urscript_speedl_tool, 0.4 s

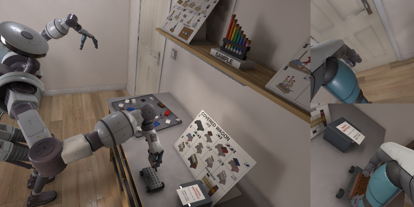R 76 754 655, -1 100 0, 40 0 -92, 32, tips 22 22 153, 21 94 155, 9 56 79. L -549 537 1704, 0 100 0, -78 0 -62, 119, tips 21 14 152, 30 -130 154, 6 -130 154. Camera 866, 6 53 84, 99 -11 0

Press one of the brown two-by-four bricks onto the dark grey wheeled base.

speedl(in_tool([-0.004, 0.022, 0.068, -0.02, 0.00, 0.03]), a=5) # right
rq_move(219) # right
set_thumb([0.000, 0.000, 0.000]) # right
set_index([0.000, 0.000, 0.000]) # right
set_middle([0.000, 0.000, 0.000]) # right
speedl(in_tool([0.000, 0.000, 0.000, 0.00, 0.00, 0.00]), a=5) # left
rq_move(0) # left
set_thumb([0.000, 0.000, 0.000]) # left
set_index([0.000, 0.000, 0.000]) # left
set_middle([0.000, 0.000, 0.000]) # left
